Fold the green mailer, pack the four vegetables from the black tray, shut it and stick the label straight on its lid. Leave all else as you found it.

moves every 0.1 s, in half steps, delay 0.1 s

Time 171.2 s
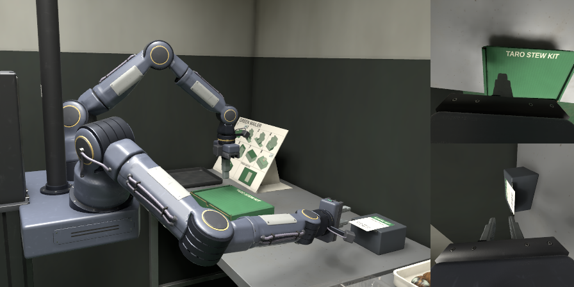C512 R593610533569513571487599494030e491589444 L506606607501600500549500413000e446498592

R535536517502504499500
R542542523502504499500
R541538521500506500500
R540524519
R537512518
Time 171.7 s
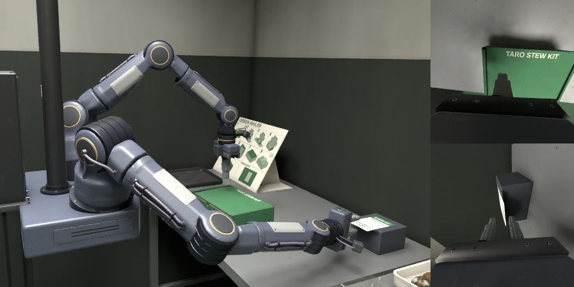C512 R604620538572513569487599495030e496595460 L506606607501600500549500413000e446498592

R522502511
R506498503
hold
R496496502500500500470
hold
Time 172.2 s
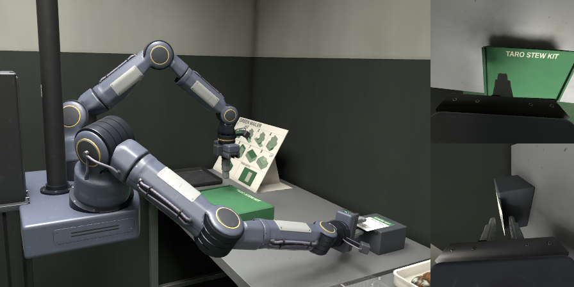C512 R608620539572513569487599495030e498594464 L506606607501600500549500413000e446498592

hold
hold
hold
hold
hold
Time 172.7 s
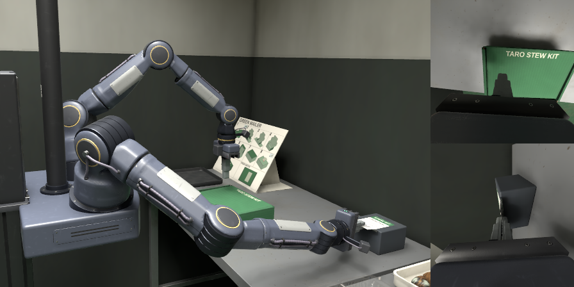C512 R608620539572512569488599495000e498594464 L506606607501600500549500413000e446498592

hold
R489496497
R480488493
R471480489
R469472490
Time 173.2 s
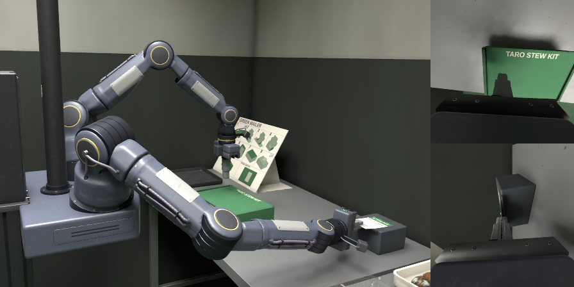C512 R604618538572513568487599495000e496594459 L506606607501600500549500413000e446498592

R457458485
R440446478
R419450485499498498500
R400456496499496498500
R388470509500494500500
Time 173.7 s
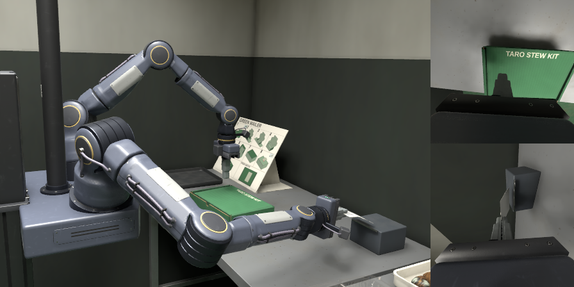C512 R589607534571513569488599494000e490589444 L506606607501600500549500413000e446498592

R380482518500492500500
R374490524500492500500
R373494526500492500500
R374496528502490499500
R374498528502492499500
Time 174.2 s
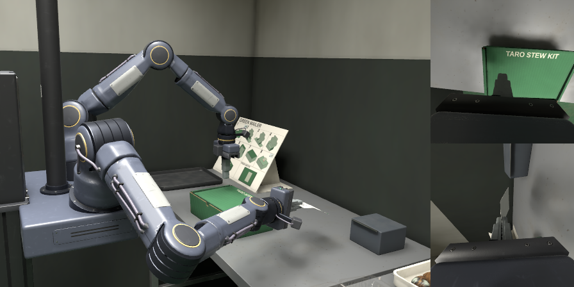C512 R553604539566513574488599494000e474592429 L506606607501600500549500413000e446498592

R374498532500492500500e460522485
R380496539499492498500
R394496551499494498500
R406498565500496500500
R421502580500496500500e533532552
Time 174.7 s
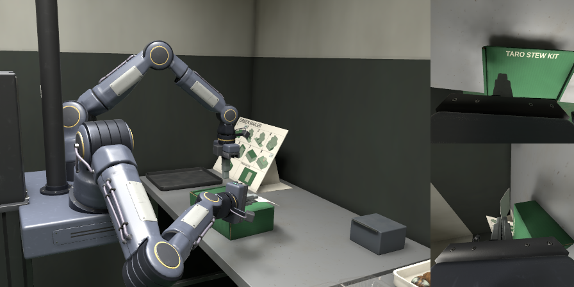C512 R525603549563513577488599493000e467598428 L506606607501600500549500413000e446498592

R431504586e562516567
R441504587e577506579
R444504590e583500594
R450508584e576496597
R455512572e561494590
